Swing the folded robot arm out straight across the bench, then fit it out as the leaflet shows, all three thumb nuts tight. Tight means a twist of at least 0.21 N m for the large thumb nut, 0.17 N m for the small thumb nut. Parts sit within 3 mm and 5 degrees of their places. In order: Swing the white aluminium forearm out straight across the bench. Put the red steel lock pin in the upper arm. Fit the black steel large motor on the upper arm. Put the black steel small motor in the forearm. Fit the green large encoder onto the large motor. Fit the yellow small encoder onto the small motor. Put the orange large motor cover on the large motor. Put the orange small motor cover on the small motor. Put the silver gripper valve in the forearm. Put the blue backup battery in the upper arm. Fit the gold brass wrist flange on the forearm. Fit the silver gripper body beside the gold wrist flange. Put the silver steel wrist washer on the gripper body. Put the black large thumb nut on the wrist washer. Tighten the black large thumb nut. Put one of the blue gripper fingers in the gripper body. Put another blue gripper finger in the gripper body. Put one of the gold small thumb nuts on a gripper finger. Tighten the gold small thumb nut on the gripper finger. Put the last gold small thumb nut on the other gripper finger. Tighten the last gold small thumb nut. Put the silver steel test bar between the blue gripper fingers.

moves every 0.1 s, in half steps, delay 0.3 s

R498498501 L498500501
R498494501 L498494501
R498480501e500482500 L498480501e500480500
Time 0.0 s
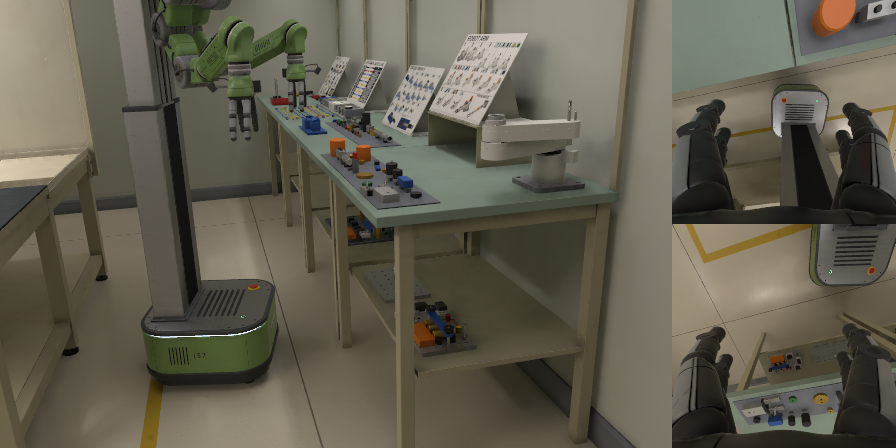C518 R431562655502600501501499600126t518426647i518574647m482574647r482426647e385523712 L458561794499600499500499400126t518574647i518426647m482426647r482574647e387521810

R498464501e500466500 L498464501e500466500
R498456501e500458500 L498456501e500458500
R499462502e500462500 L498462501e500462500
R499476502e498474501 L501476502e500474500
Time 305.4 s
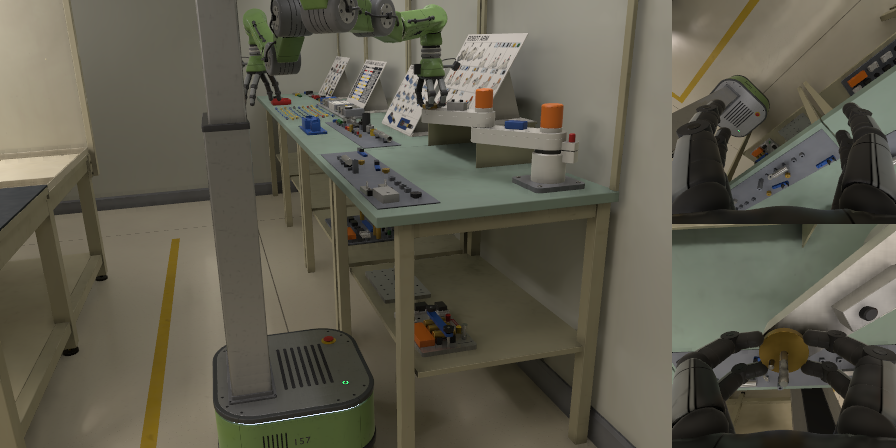C518 R563559705498600498521499402038t519473630i518527630m482526630r482474630e517492646 L427552773502600500551499586126t518574647i518426647m482426647r482574647e454516707

R499500496t500506498i500491497m500492497r500508497
Rt500502499i500497499m500497499r500503499
Rt500499500i500501500m500501500r500499500
Rt500498500
Rt500498500i500503500m500503500r500498500
Rt500497500i500503500m500503500r500497500
Rt500496500i500505501m500505500r500496500
Rt500497500i500505501m500505500r500496500
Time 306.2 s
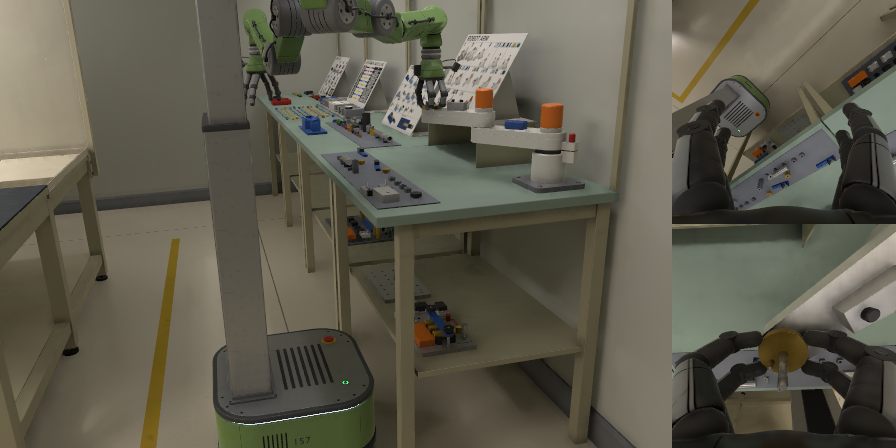C518 R563559705498600498521499402041t519471630i518528630m482527630r482473630e517492646 L427552773502600500551499586126t518574647i518426647m482426647r482574647e454516707

Rr500496500
Ri500504501m500503500r500498500
Rr500500501
Ri500503502m500499500r500501500
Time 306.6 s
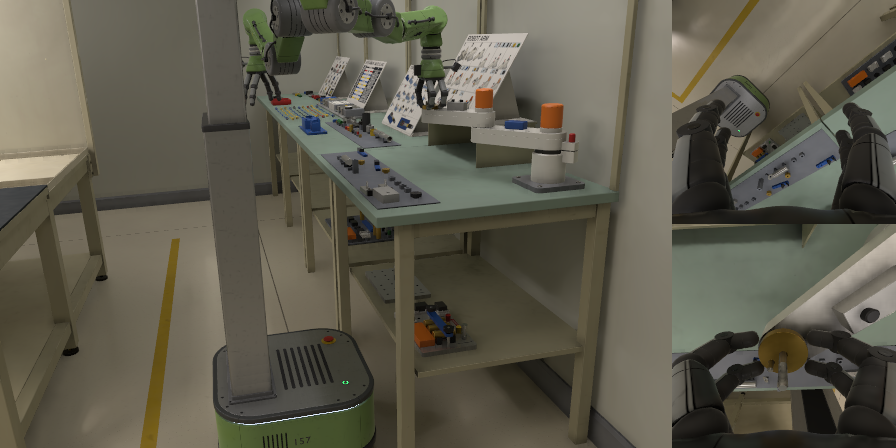C518 R563559705498600498521499402048t519468630i518531630m482532630r482469630e517492646 L427552773502600500551499586126t518574647i518426647m482426647r482574647e454516707

R499496496
R499480498
R499462498
R499452498i500499499
R497456497i500498499r500500501
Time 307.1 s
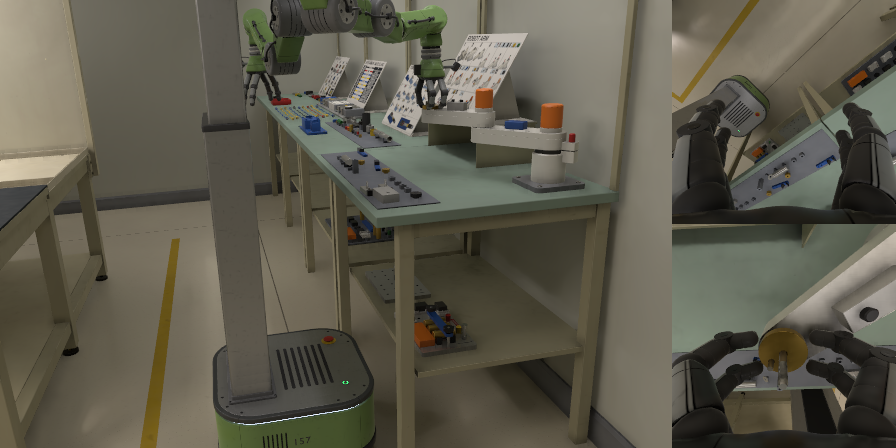C518 R563558705498600498521499402050t519467630i518534632m482532630r482469630e517492646 L427552773502600500551499586126t518574647i518426647m482426647r482574647e454516707

R497472497m500500501
Rt500500501
hold
hold
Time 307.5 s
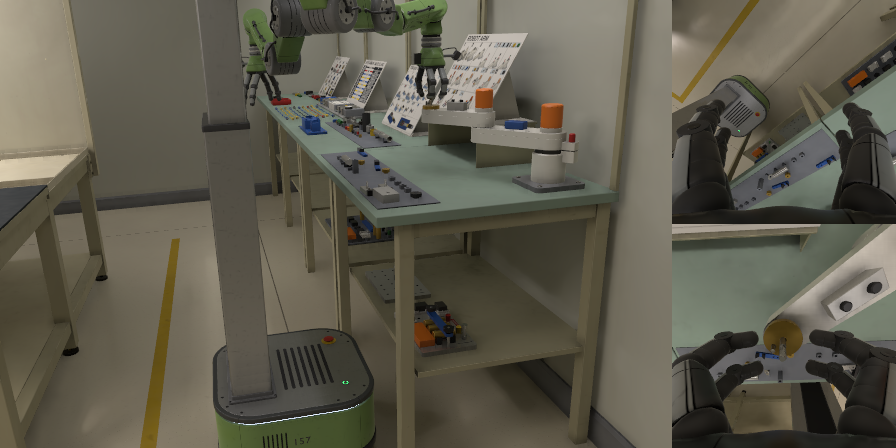C518 R563550705498600499521499402049t519468630i518533631m482531630r482468631e517488645 L427552773502600500551499586126t518574647i518426647m482426647r482574647e454516707

Rt500499502i500501502m500502502r500498502
Rt500491509i500510509m500511509r500489509
Rt500476515i500525515m500526515r500474515
Rt500467514i500531514m500532514r500468514
Rt499472508i500527508m500527508r500473508
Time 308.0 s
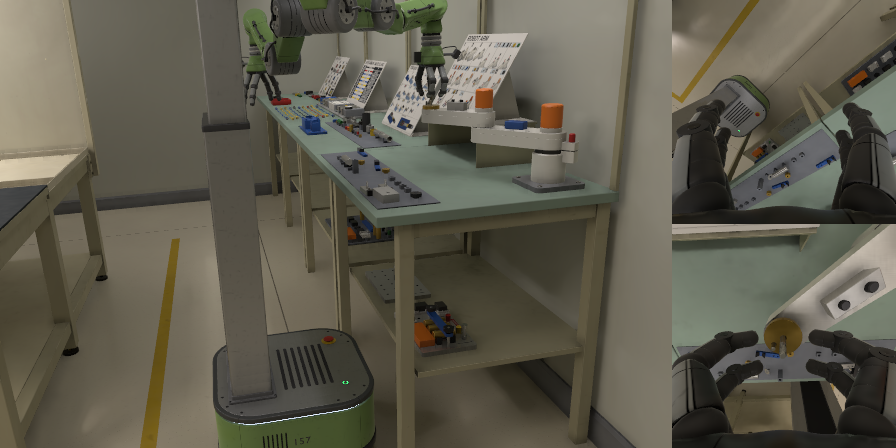C518 R563550705498600498521499402054t519465634i518535634m482535634r482465634e517488646 L427552773502600500551499586126t518574647i518426647m482426647r482574647e454516707

Rt499482501i500519501m500518501r500482501
Rt500491499m500509499r500491499
hold
Rm500502500r500498500
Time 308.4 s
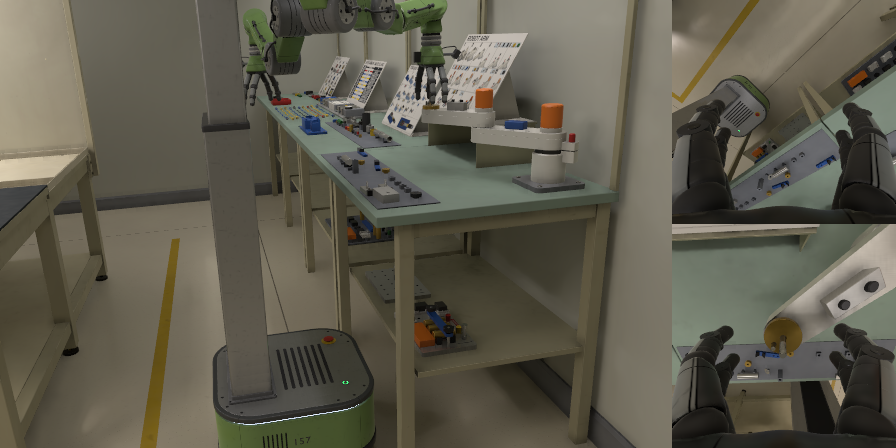C518 R563550705498600498521499402123t518431648i518569647m482569647r482431647e517488646 L427552773502600500551499586126t518574647i518426647m482426647r482574647e454516707

hold
R486496496500502500500t500509500i500494500m500493500r500507500
R467494495500506500500t500513500i500488500m500488500r500513500
R442496485500512500500i500488500m500488500
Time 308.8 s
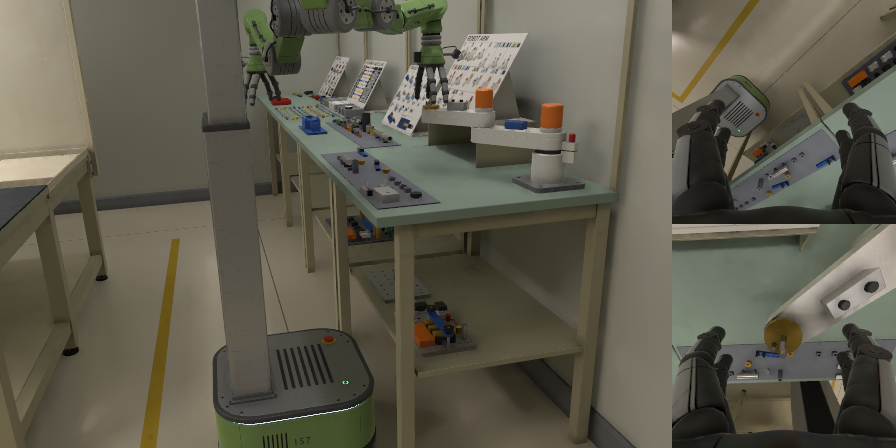C518 R563550705498600498521499402126t519426647i518574646m482574646r482426646e517488646 L427552773502600500551499586126t518574647i518426647m482426647r482574647e454516707

R417500470500518500500t500508500i500489500m500489500r500511500
R410510449500526500500t500506500i500489500m500489500r500512500
R420526425500536500500t500505500i500488500m500489500r500512500
R442542406499544502500t500505500i500489500m500489500r500512500
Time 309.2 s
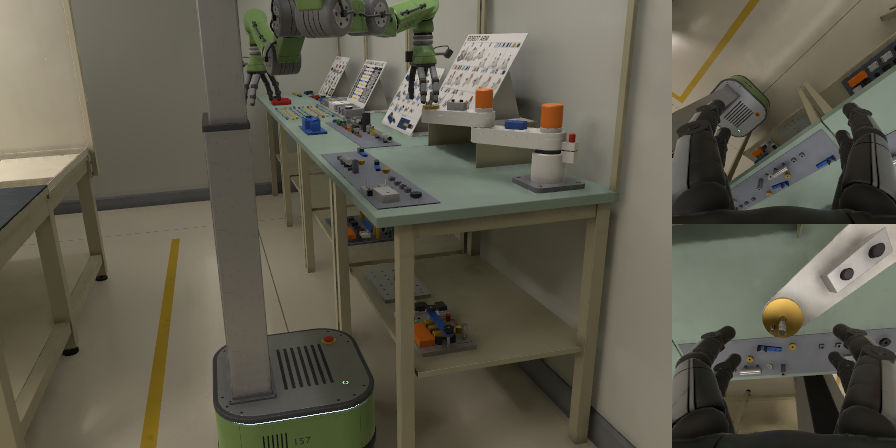C518 R552549703498600499512499401105t519439647i518561647m482561647r482439647e509493640 L427552773501600500551499586126t518574647i518426647m482426647r482574647e454516707

R462554394499548502500t500506500i500488500m500489500r500512500
R473558389499552502500t500507500i500488500m500488500r500512500
R474560387497556503500t500508500i500490500m500489500r500505500
R472558387496558501500t500509500i500495500m500495500r500505500
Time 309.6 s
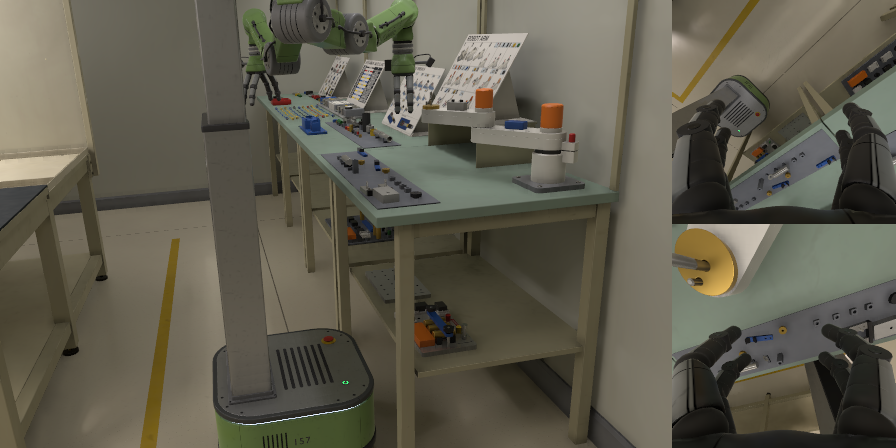C518 R539557685499600501483500402085t519446647i518547647m482548647r482454647e497504622 L427552773502600500551499586126t518574647i518426647m482426647r482574647e454516707

R466556389498562501500t500509500i500497500m500496500r500503500
R462554388498566501500t500509500e435524417
R459554387498566501500t500503500i500490499m500490499r500510499e429514420
R462554388498564501500t500501500i500499500m500499500r500501500
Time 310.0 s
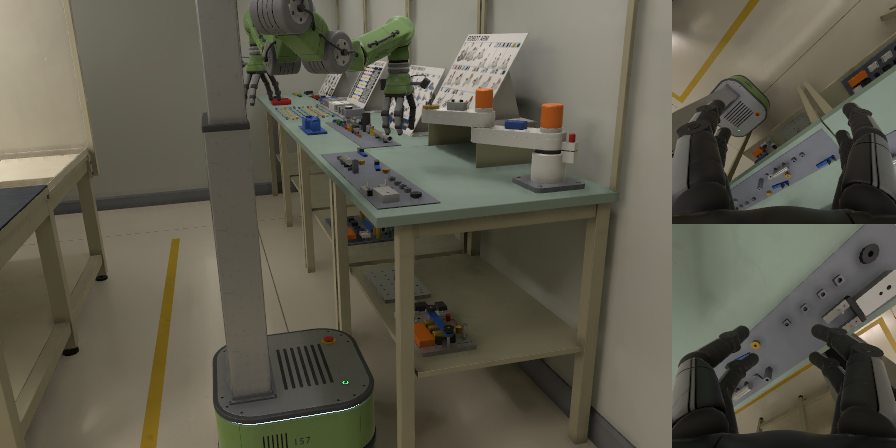C518 R533569663498600501444500417066t519457647i518538647m482539647r482461647e485513604 L427552773502600500551499586126t518574647i518426647m482426647r482574647e454516707

R467554391498562501500t500505499i500494499m500495499r500506499
R472552400498554501500t500502499i500504500m500504500r500496500e431518453 Le500498500
R475550412498542501500t500502500
R478540429498528501500
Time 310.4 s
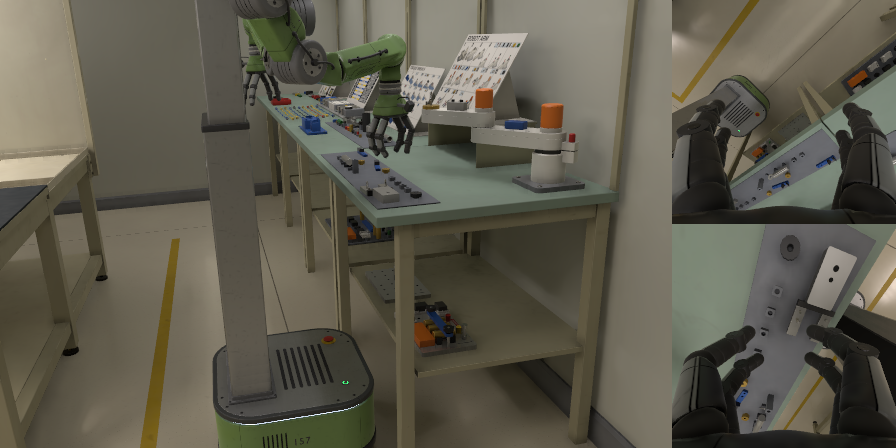C518 R525580640498600502412499453057t519461647i518534646m482534646r482466646e469516588 L427552773502600500551499586126t518574647i518426647m482426647r482574647e454516707

R482526451500514500500
R487516470
hold
hold
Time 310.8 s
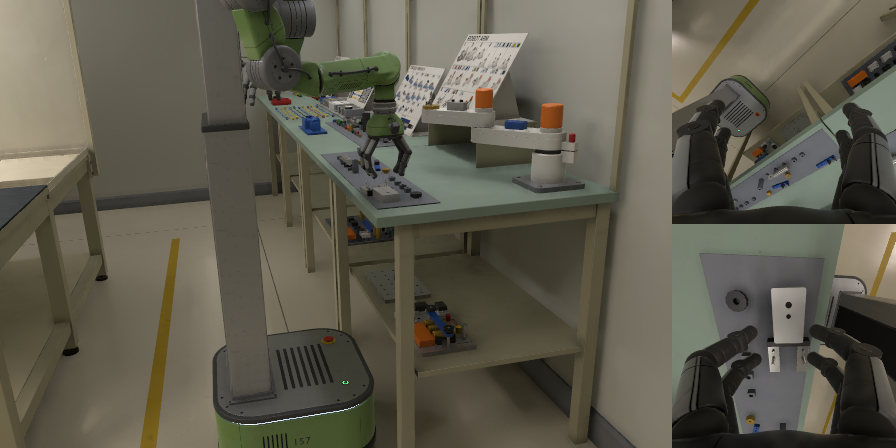C518 R520588626498600502403499474057t519463647i518537646m482536646r482463646e457517583 L427552773502600500551499586126t518574647i518426647m482426647r482574647e454516707

hold
hold
R503516497
R506532498500498500500
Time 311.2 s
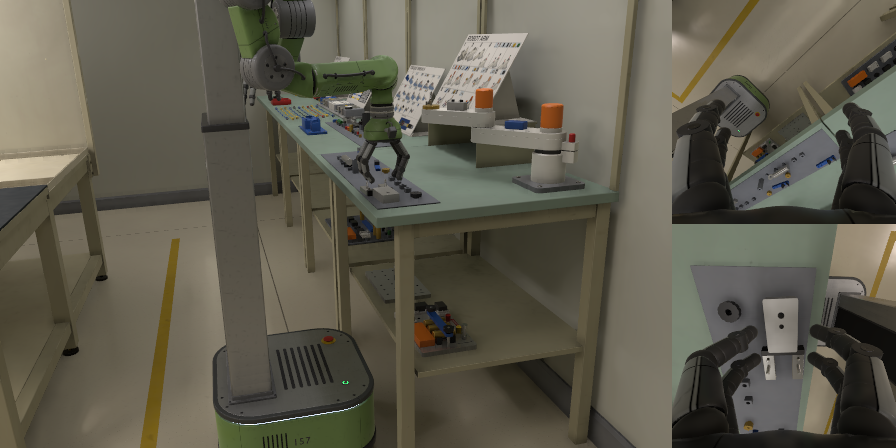C518 R519589624498600502403499474057t519463647i518537646m482537646r482463646e456517583 L427552773502600500551499586126t518574647i518426647m482426647r482574647e454516707

R504540499
R502538499
R499534498
R499524498
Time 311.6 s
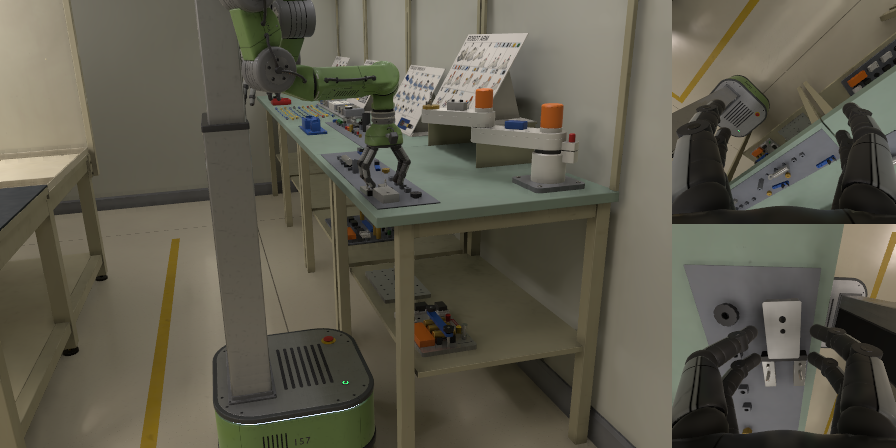C518 R520595624498600502404499473057t519463647i518537646m482537646r482463646e457519583 L427552773502600500551499586126t518574647i518426647m482426647r482574647e454516707

R502512499
hold
hold
hold
